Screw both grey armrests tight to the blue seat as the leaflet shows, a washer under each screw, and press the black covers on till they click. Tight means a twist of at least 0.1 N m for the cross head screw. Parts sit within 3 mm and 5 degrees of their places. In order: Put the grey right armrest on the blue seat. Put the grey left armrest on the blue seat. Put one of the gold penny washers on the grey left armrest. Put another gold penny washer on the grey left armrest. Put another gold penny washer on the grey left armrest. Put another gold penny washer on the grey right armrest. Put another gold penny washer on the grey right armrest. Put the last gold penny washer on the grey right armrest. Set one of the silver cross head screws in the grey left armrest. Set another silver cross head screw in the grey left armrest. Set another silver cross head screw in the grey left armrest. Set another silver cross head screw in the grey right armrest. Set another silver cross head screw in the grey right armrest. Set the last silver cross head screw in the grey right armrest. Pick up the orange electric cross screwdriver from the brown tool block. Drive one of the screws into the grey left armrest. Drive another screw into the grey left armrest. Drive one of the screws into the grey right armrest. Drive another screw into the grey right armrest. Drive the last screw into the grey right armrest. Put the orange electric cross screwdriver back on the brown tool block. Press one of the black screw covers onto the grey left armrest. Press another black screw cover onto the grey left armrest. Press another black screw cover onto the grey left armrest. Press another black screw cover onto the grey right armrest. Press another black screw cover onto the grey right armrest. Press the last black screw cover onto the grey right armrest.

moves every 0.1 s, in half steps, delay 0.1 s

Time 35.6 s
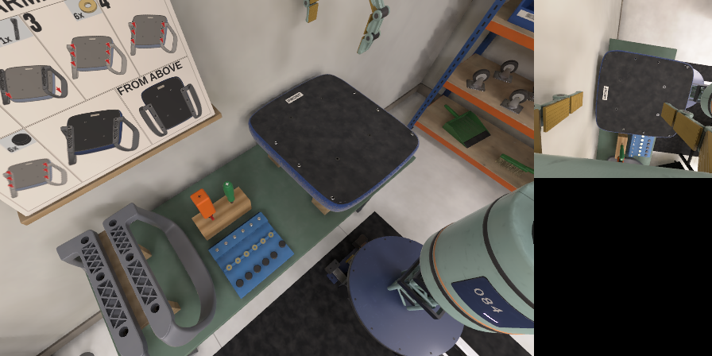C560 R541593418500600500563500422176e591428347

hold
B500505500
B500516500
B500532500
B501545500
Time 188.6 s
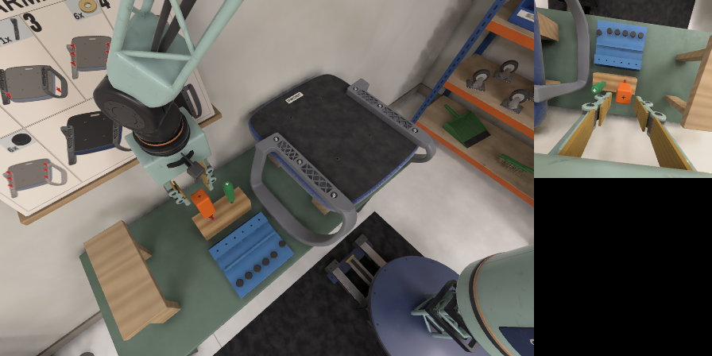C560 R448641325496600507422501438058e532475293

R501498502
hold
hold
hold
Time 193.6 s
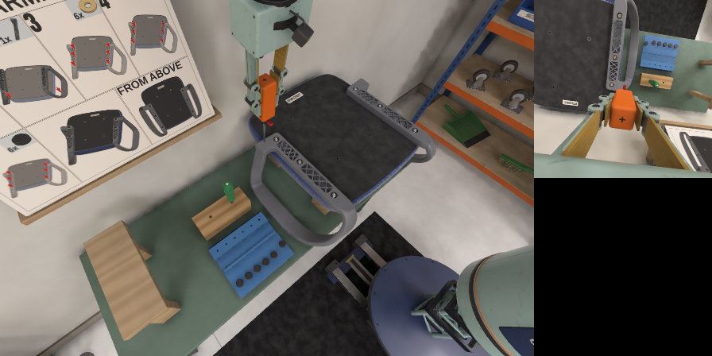C560 R495603368493600505422498437041e574442312

R529520525
R514512510
hold
hold
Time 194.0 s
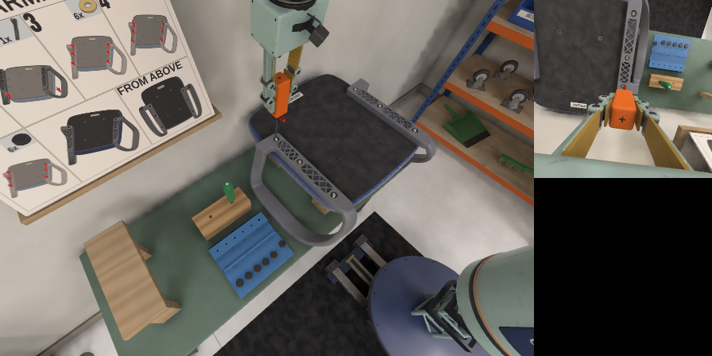C560 R502608375494600506422499437041e576443317

hold
hold
R499504498
R499510498
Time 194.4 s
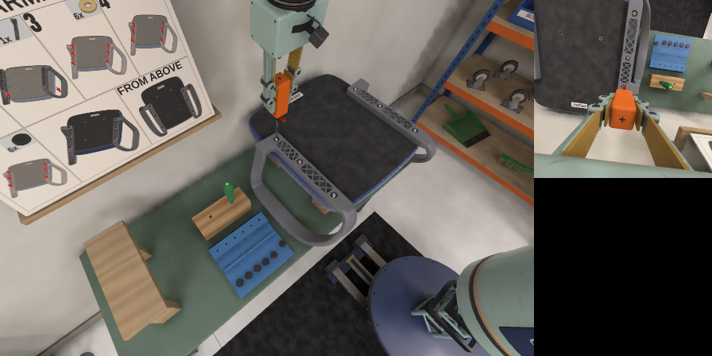C560 R502608375494600506422500437041e575443317

R499512498
R502510499
R502508499
hold
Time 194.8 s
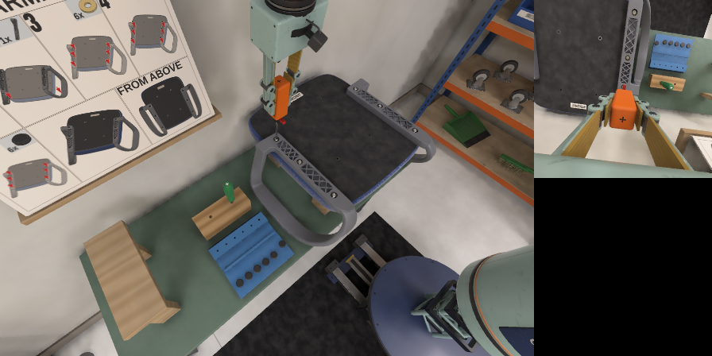C560 R502610375494600506422500437041e575444317

hold
hold
R500508500
hold
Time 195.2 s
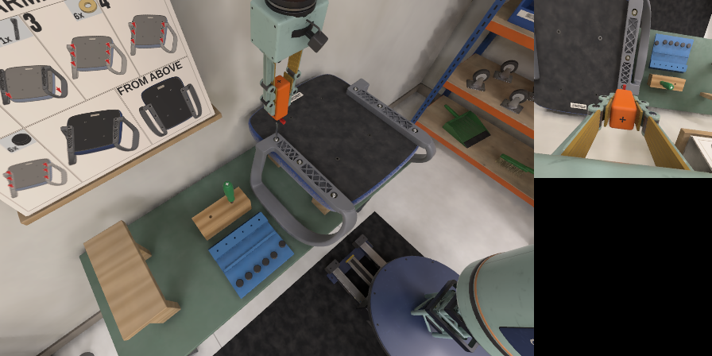C560 R502610375494600506422500437041e575444317

R500508500
hold
hold
R500510500
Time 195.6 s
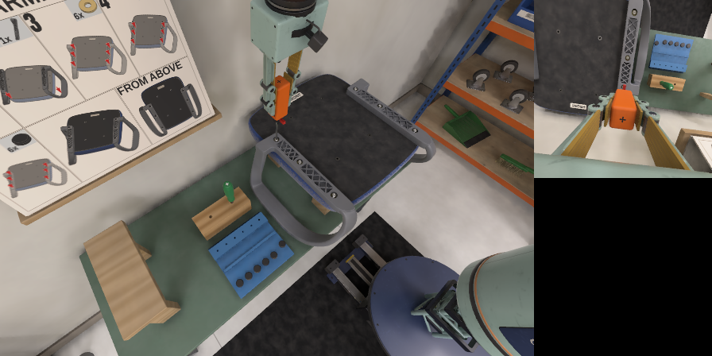C560 R502610375494600506422499437041e575444317

hold
R499508498
hold
hold
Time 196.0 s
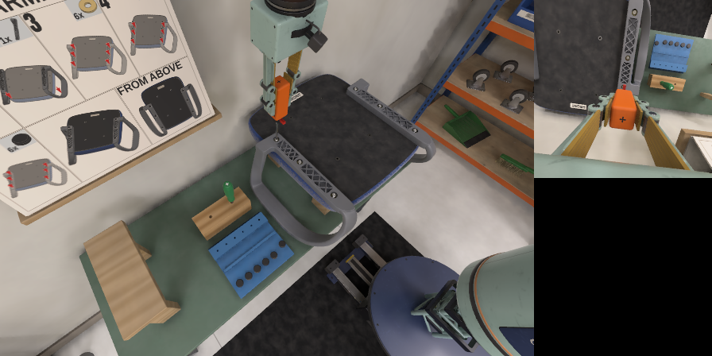C560 R502610375495600506422500437041e574444317

R500508500
hold
hold
R500508500
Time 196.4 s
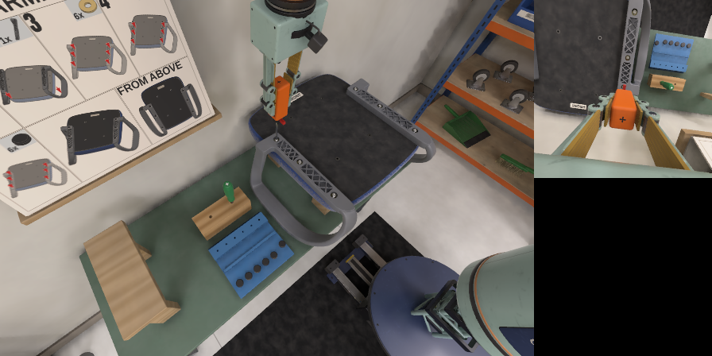C560 R502611375494600506422500437041e574444317

hold
R500510500
hold
hold
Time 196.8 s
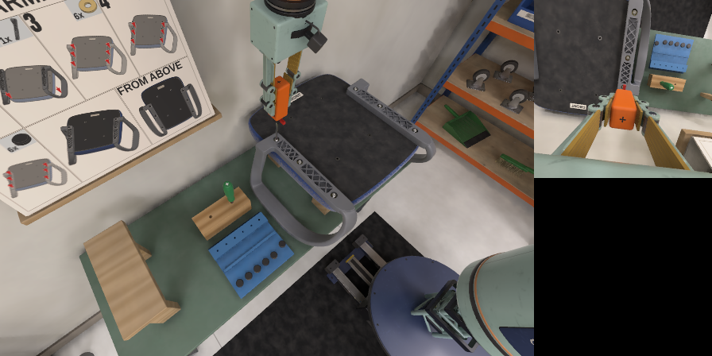C560 R502611375495600506422500437041e574445318

R500508500
hold
hold
hold
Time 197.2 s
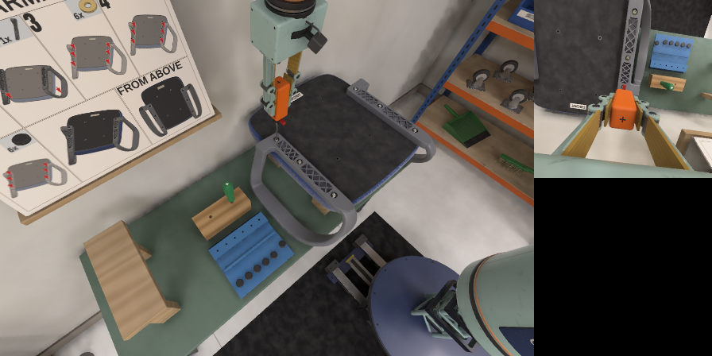C560 R502611375495600506422500437041e574445318

R500508500
hold
R500508500
hold
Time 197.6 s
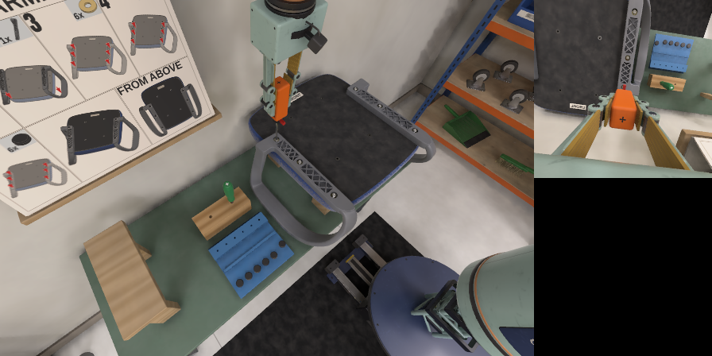C560 R502611375495600506422500437041e574445318

R501508497
hold
R500508500
hold
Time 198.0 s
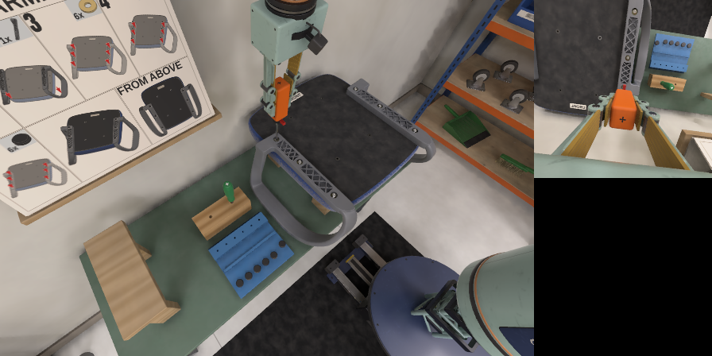C560 R502611374494600507422500437041e574444317

R500510500
hold
hold
R500508500
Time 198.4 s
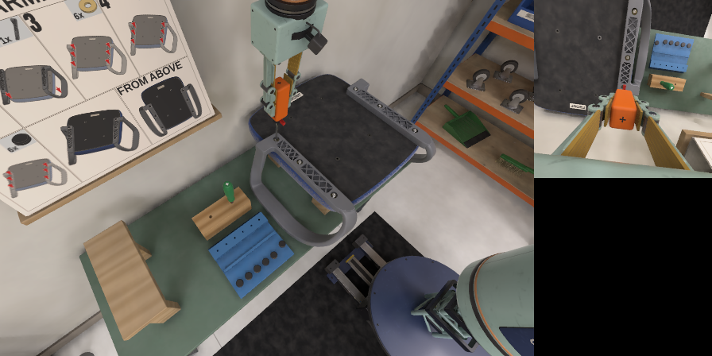C560 R502611374494600507422500437041e574445318

hold
R500508500
hold
hold
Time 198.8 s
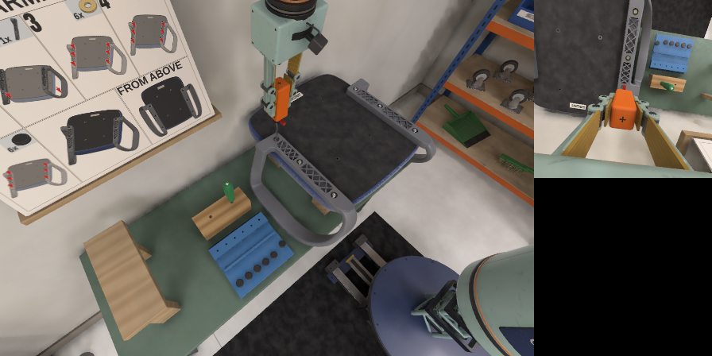C560 R502611374494600506423500436041e574445318

R500510500
hold
hold
R500508500
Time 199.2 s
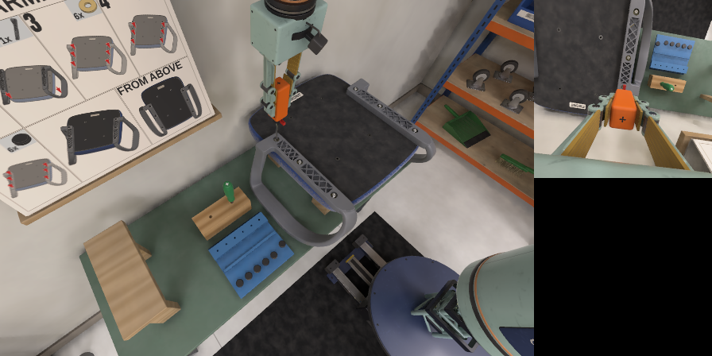C560 R502611374495600506423500436041e574445318

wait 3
R500506500500500500500
R500502500500496500500
R500494500
R500484500
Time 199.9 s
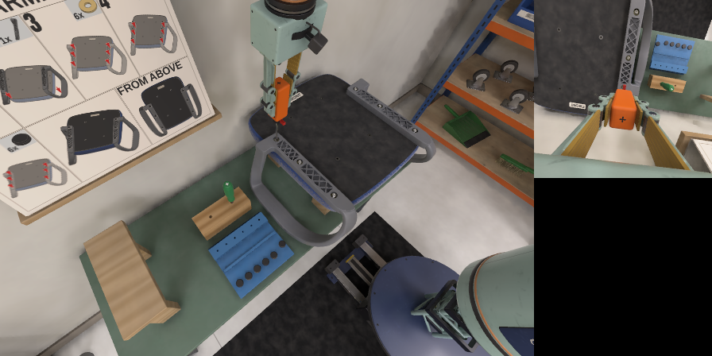C560 R502611375495600506424500435041e574445318

R501470502
R503466501
R503472501
R503482497
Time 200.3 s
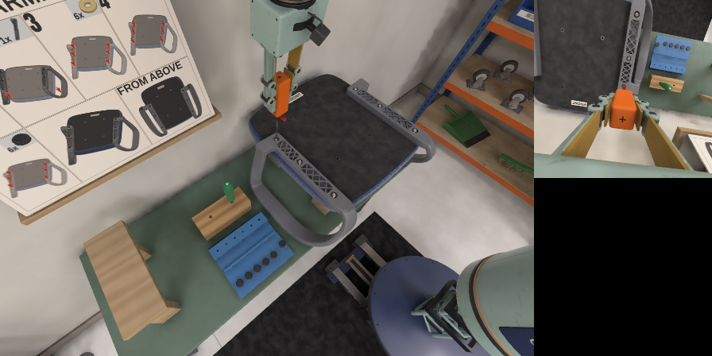C560 R502606375494600506424500435041e576442316

R513490482
R528496461
R546498440501502502500
R557498425500504500500
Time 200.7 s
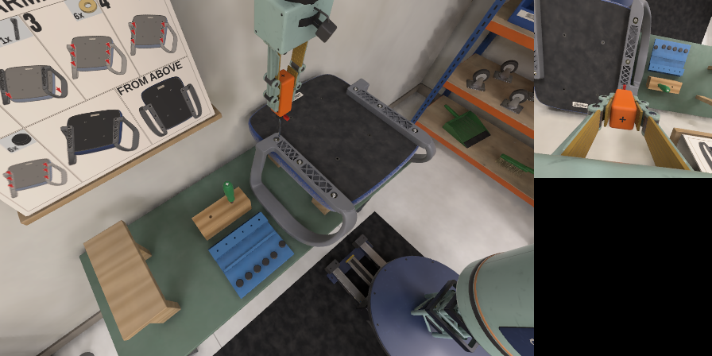C560 R505604371494600506424500435041e579439313

R557498425499504498500
R552500435497504497500
R536512459
R519522478
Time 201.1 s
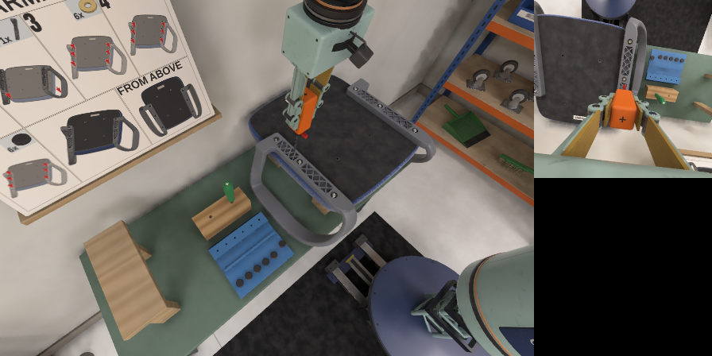C560 R517605356493599508422500437041e586431304

R505520492
hold
hold
hold
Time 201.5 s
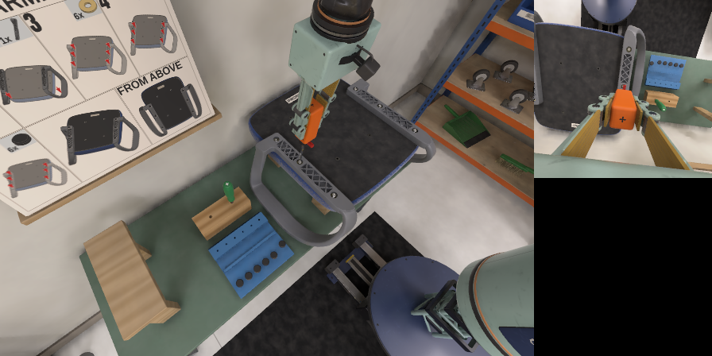C560 R519608353494600506422499437041e585432305

R500500500
R499506498
R499512496
R499512498
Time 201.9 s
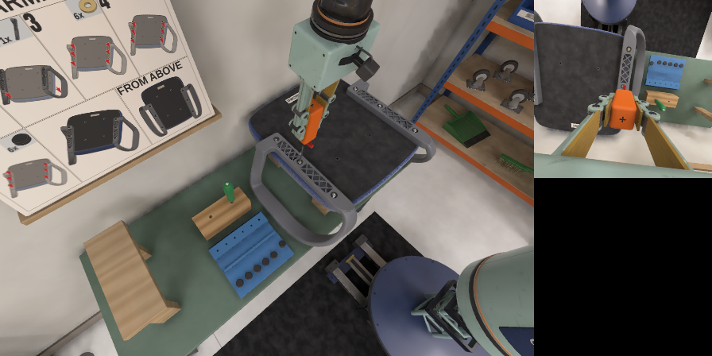C560 R519609353494600506422499437041e585432305

R499510498
hold
R500508500
hold
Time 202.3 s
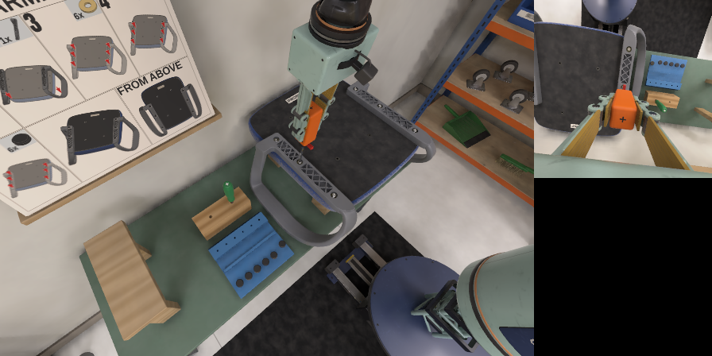C560 R519610353495600507422500437041e584433305

hold
R497508499500502500500
hold
R500510500
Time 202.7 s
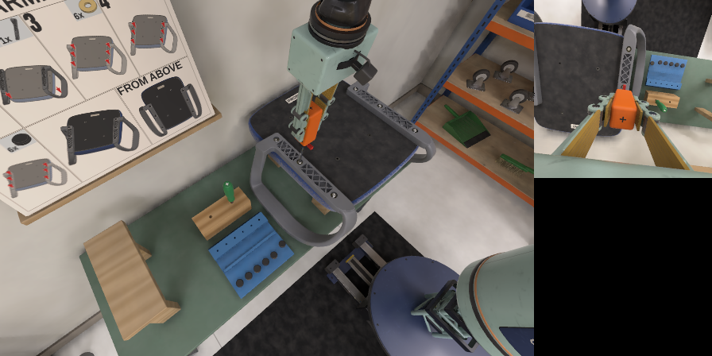C560 R519610353495600507422500438041e583433305

hold
R500508500
hold
hold
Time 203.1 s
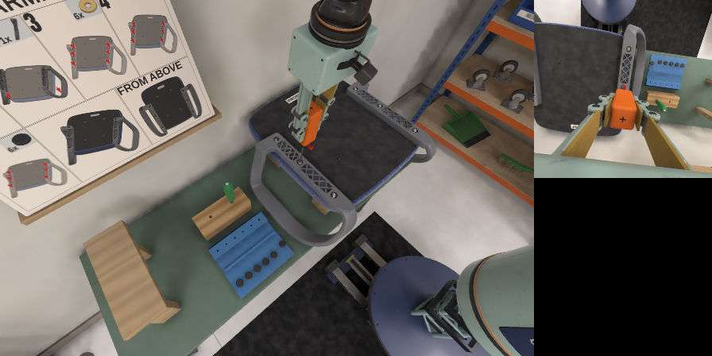C560 R519610353495600507422500438041e583433305

R500508500
hold
R500510500
hold
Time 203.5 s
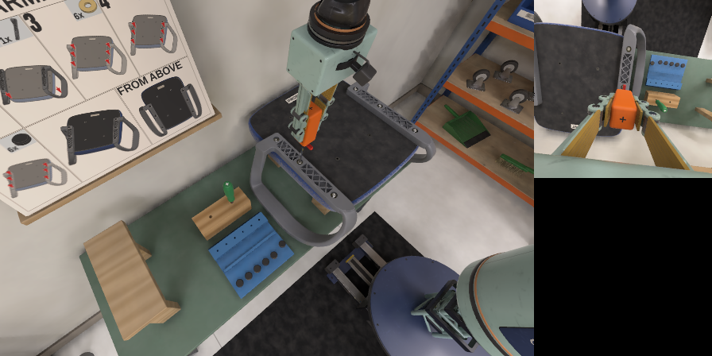C560 R519610353495600507422500438041e583433305

hold
R500508500
hold
R500508500
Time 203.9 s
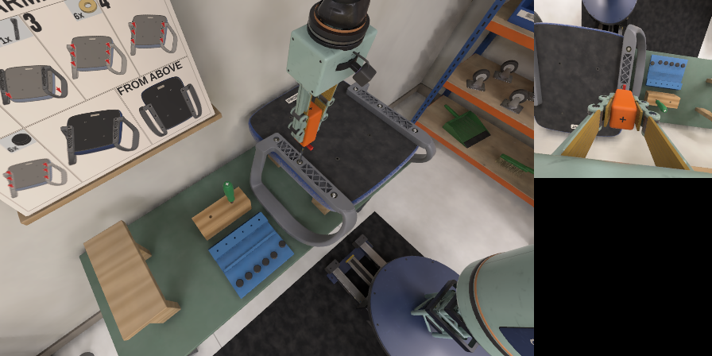C560 R519611353495600507422500438041e583433305

hold
R500510500
hold
R500508500
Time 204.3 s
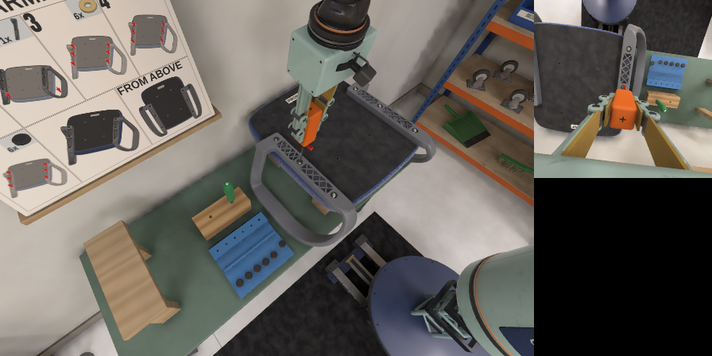C560 R519611353495600507422500438041e583433305

hold
hold
R500510500
hold
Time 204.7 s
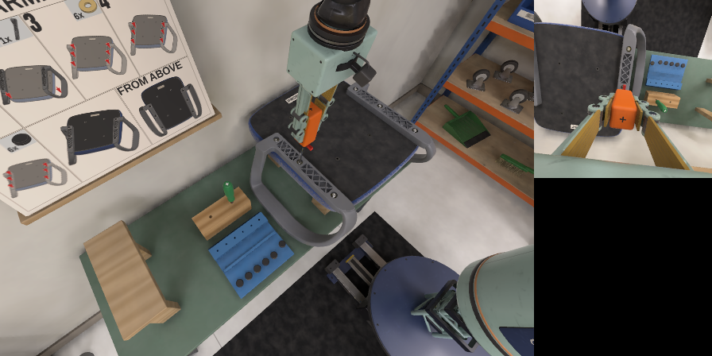C560 R519611353495600507422500438041e583433305

hold
hold
hold
hold
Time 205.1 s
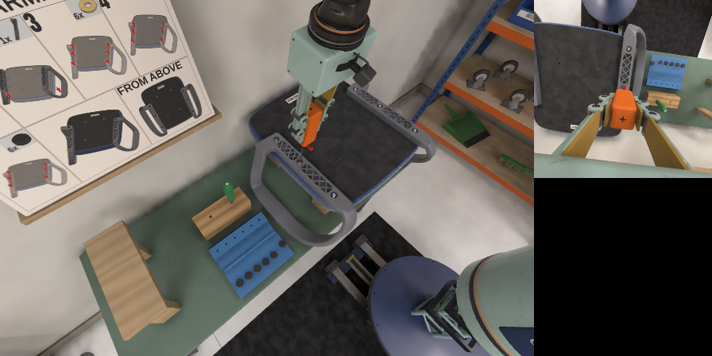C560 R519611353495600507422500438041e583433306

hold
hold
hold
R500510500
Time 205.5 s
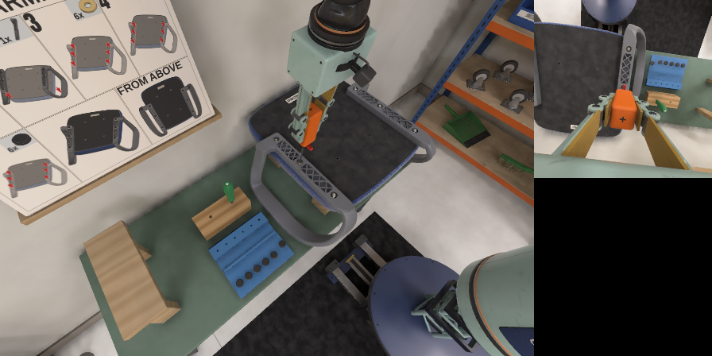C560 R519611353495600507422500438041e583433306

hold
hold
hold
hold
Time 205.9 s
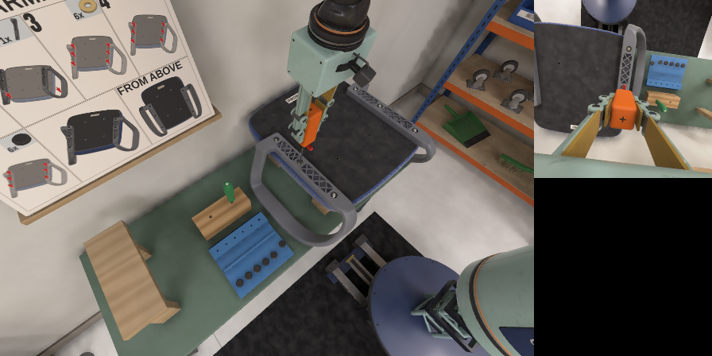C560 R519611353495600507422500438041e583433306

hold
hold
hold
hold
